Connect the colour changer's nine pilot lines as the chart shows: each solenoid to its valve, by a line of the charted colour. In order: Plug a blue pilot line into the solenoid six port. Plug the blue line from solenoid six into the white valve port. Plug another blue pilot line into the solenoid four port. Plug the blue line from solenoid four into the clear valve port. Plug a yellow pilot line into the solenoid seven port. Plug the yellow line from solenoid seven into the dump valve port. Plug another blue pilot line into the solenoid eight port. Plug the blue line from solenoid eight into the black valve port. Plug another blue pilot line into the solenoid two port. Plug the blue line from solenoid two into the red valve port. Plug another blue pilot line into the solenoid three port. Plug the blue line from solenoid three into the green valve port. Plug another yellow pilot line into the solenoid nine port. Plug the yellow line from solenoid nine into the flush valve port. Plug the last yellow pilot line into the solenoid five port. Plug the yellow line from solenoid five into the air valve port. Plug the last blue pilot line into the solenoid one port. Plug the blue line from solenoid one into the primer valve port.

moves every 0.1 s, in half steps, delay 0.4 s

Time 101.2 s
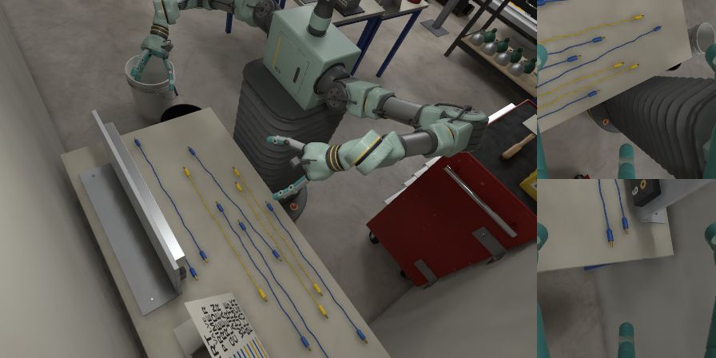C556 R432705474484564424403477501142t500418647i571541647m429541647e463681584 L542663366445576534441436549142t500582647i571459647m429459647e639615374

L412492509625452529500
L411496499633456520500
L410504491640460511500e452666472
L407514485648464504500e437660478
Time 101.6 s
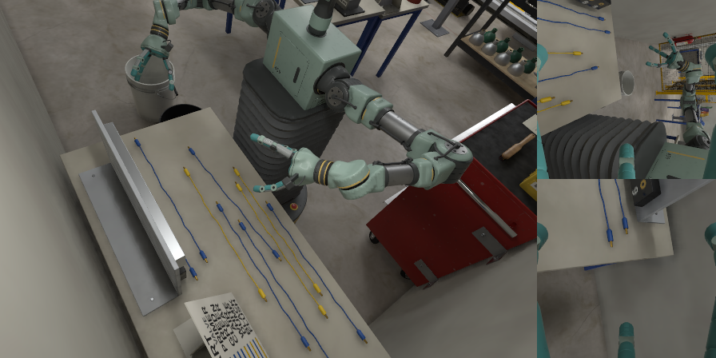C556 R432705474484564424403477501142t500418647i571541647m429541647e463681584 L528663371420538546455411496142t500582647i571459647m429459647e643636366

L405526482651470495500
L401542484653478485500
L400556490652484477500
L402566502651492469500
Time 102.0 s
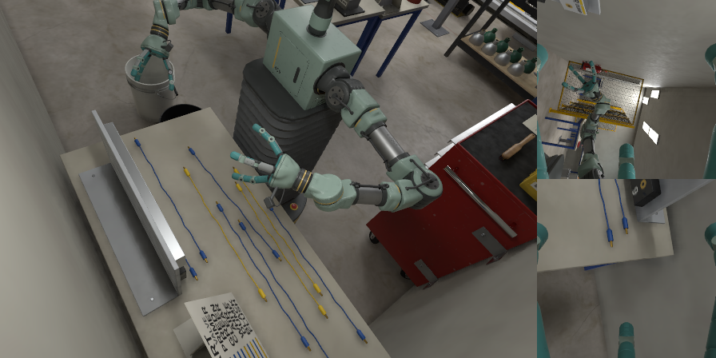C556 R432705474484564424403477501142t500418647i571541647m429541647e463681584 L514661370407497537473436428142t500582647i571459647m429459647e639662360

L403572518647496464500
L409574533640502460500
L418572551632506455500
L428570565625510452500
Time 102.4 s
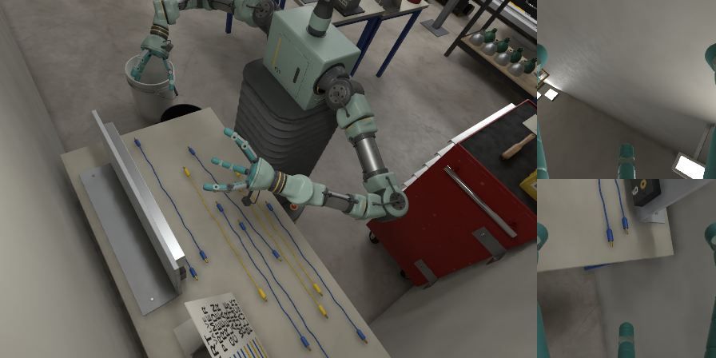C556 R432705474484564424403477501142t500418647i571541647m429541647e463681584 L498667367403483515483514403142t500582647i571459647m429459647e627684358

L439564576617514449500
L450560585608514448500
L463552589600514447500
L473546592590514446500
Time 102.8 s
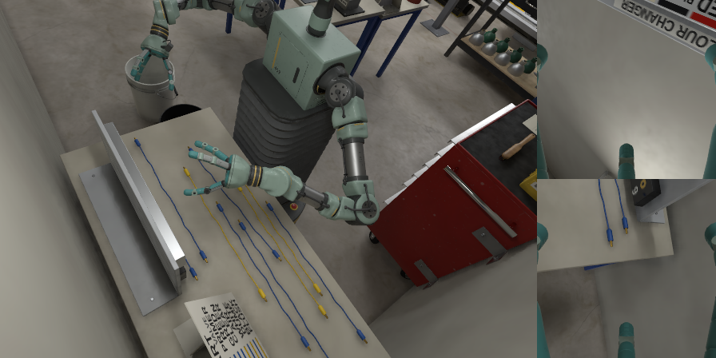C556 R431705474484564424403477501142t500418647i571541647m429541647e463681584 L483680372400497507493581441142t500582647i571459647m429459647e612697358

L483538591582514445500
L493532590574512446500
L500526585566510447500
L508522580558510450500
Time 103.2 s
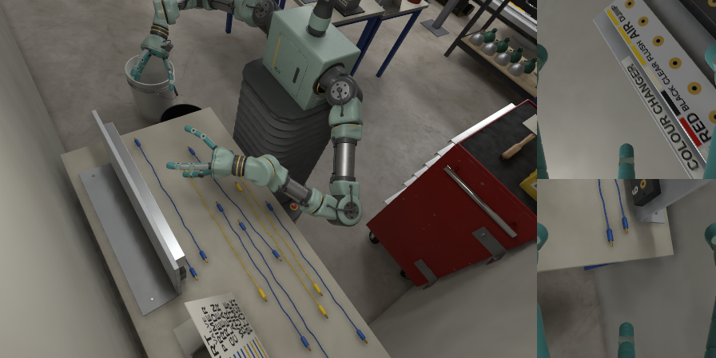C556 R431705474484564424403477501142t500418647i571541647m429541647e463681584 L475690385403517519517599497142t500582647i571459647m429459647e599700358

L511518571549510454500
L514514565543508456500
L515510557535506459500
L516508548530506464500
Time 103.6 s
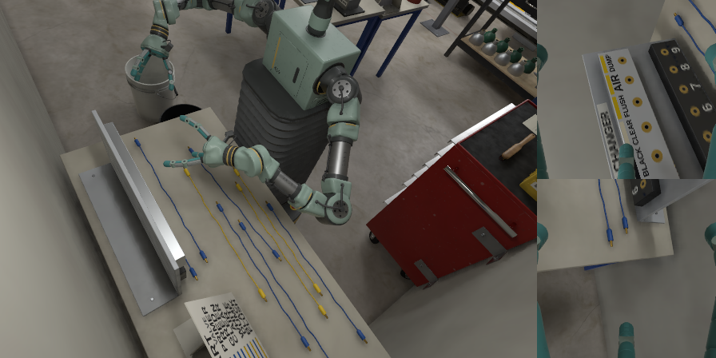C556 R431705474484564424403477501142t500418647i571541647m429541647e463681584 L473697401414535537548580536142t500582647i571459647m429459647e588697357

L515506540523506471500
L514504533517504478500
L511502523512502482500
L508498515509502489500
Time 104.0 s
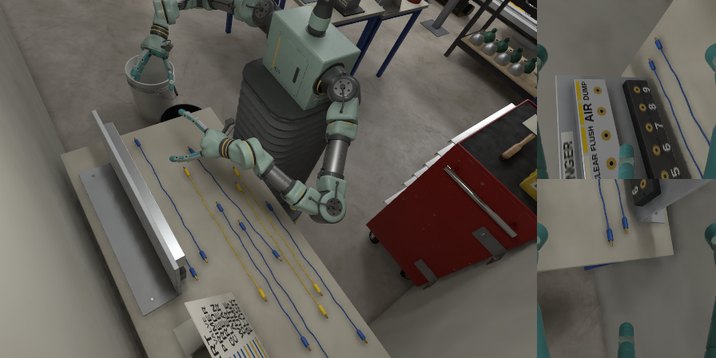C556 R431705474484564424403477501142t500418647i571541647m429541647e463681584 L475699410423543548564560548142t500582647i571459647m429459647e583695356

L505498507
hold
hold
hold
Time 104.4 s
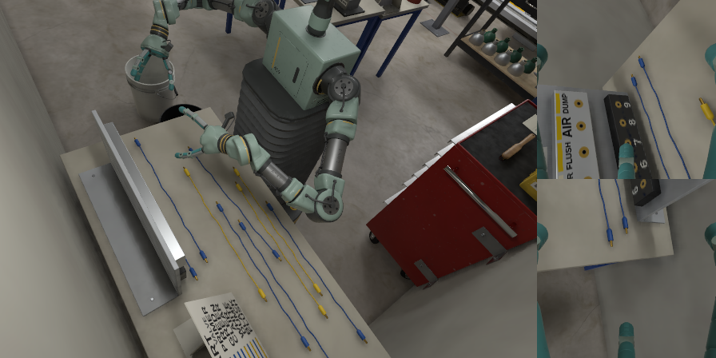C556 R431705474484563424403477501142t500418647i571541647m429541647e463681584 L477701415430548554572547552142t500582647i571459647m429459647e580692356

hold
hold
L506496501
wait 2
L504496500
hold
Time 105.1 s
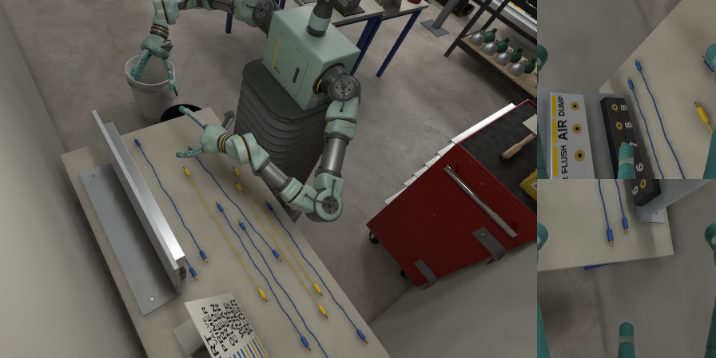C556 R431705474484563424403477501142t500418647i571541647m429541647e463681584 L477701416431548555573545552142t500582647i571459647m429459647e580692356

hold
Rt500508500i493496500m507496500 L484500502t500492500i493504500m507504500
Rt500512500i490494500m510494500 L464502502500498500500t500488500i489506500m511506500
Rt500511500i490494500m510494500 L434506504498496498500t500489500i490506500m510506500
Rt500509499i491495499m509495499 L410508505498492496500t500491500i491505500m509505500
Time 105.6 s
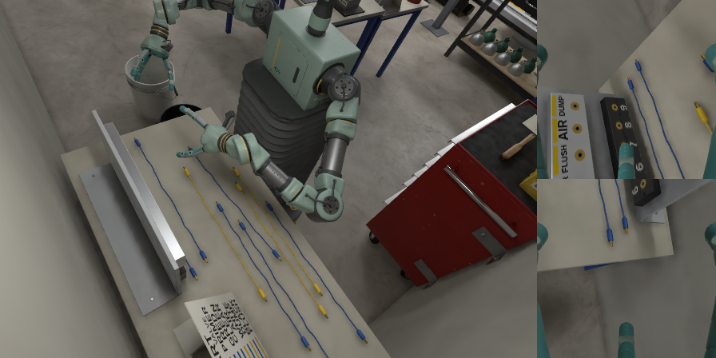C556 R431705474484563424403477501142t500418647i571541647m429541647e463681584 L478700416431548555573545552142t500582647i571459647m429459647e580692356

Rt500506500i491495500m509495500 L390512506495486495500t500494500i490506500m510506500
Rt500505500i490495500m510495500 L376516507495480491500t500495500i490506500m510506500
Rt500505500i490494500m510494500 L370522508493476491500t500495500i491505500m509505500e380502553
Rt500507500i490494500m510494500 L368534510493474489500t500493500i490505500m510506500
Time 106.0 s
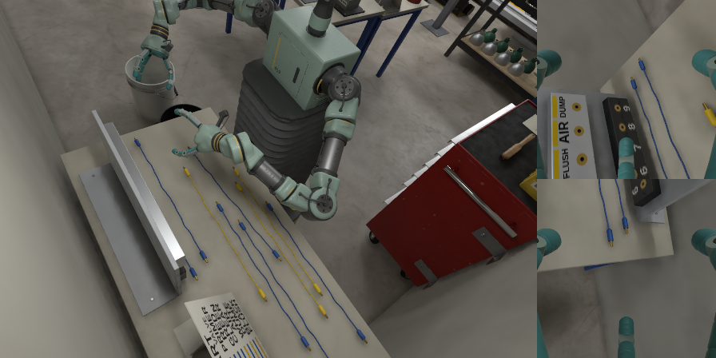C556 R432705474484564424403477501124t500430647i561535647m439535647e463681584 L471701416431548554572544553124t500570647i560465647m440465647e576692357

Rt500508500i490494500m510494500 L380556511493472489500t500492500i490506500m510506500
Rt500508500i490494500m510494500 L397580511493472489500t500492500i490506500m510506500
Rt500508500i490494500m510494500 L422604508495472489500t500492500i490506500m510506500
Rt500508500i490494500m510494500 L446618505495472489500t500492500i490506500m510506500
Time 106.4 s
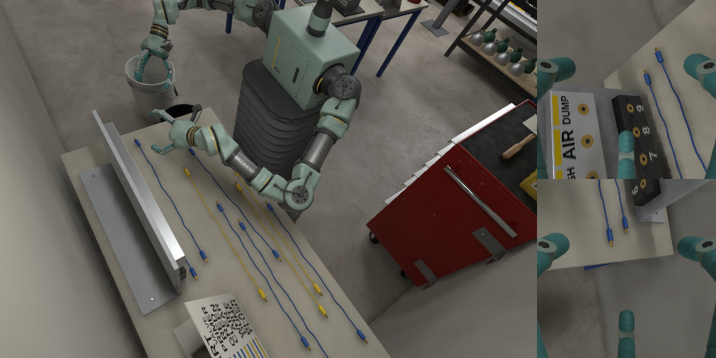C556 R431705474484564424403477501102t500437647i549529647m451529647e463681584 L451704417429553546569542558103t500563647i550471647m450471647e559692363

Rt500509500i489494500m511494500 L466622504495476491500t500492500i489506500m511506500
Rt500510500i489494500m511494500 L480612504497482492500t500491500i489506500m511506500
Rt500512500i489494500m511494500 L489592505498488496500t500489500i489506500m511506500
Rt500512500i489494500m511494500 L494568503t500488500i489507500m511506500
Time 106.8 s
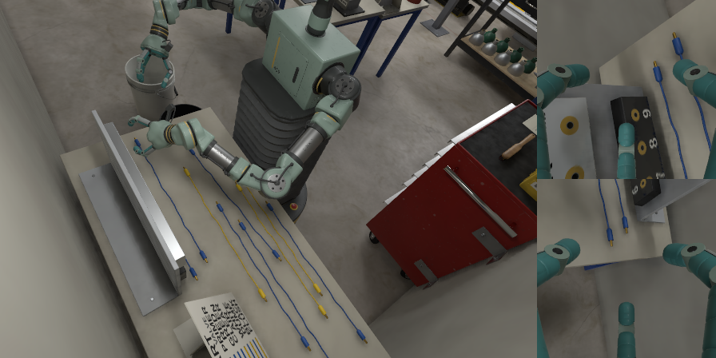C556 R431705474484564424403477501078t500447647i538522647m462522647e463681584 L435717418427559533563540567078t500553647i538478647m462478647e544695373

Rt500512500i494496500m506496500 L498538502t500487500i493504500m505503500
Rt500512500i495497500m505497500 L502518500t500487499i495503499m505503499
Rt500512500i496498500m504498500 Lt500487499i496502499m504502499
Rt500502499i496498498m504498498 Lt500497499i496502498m504503498
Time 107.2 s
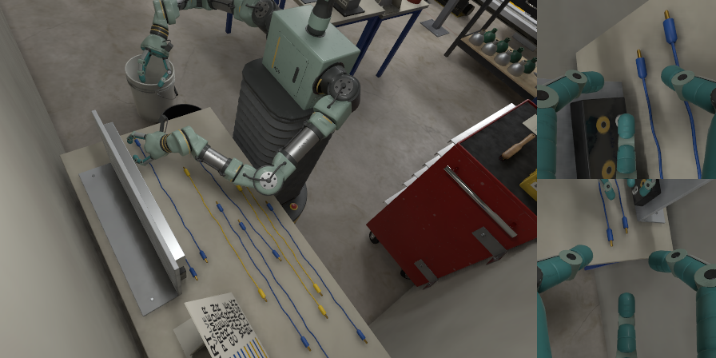C556 R431705474484564424403477501051t500459647i526515647m474515647e463681584 L431735418427563525558539572052t500542647i526485647m474485647e541704381

Rt500509497i486492494m514492494 Lt500492497i486508494m514508494
Rt500503500i499499500m501499500 Lt500496500i499500500m501501500
Rt500509498i492495497m508495497 Lt500497501
Rt500499502i506503503m494503503 Lt500499502
